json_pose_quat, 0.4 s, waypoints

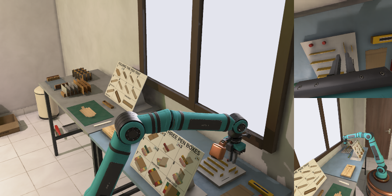R 846 -41 82, 0 1 -100, 29 -96 -1, 14. Base. Camera -24 -1205 1115, 29 85 -43, 94 -34 -2
{"arm": {"position": [0.846, -0.041, 0.082], "rotation": [0.003, -0.989, -0.148, 0.002], "gripper": 0.014}, "base": [0.000, 0.000, 0.000]}

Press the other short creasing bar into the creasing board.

{"arm": {"position": [0.849, -0.048, 0.060], "rotation": [-0.001, -0.992, -0.128, 0.000]}}
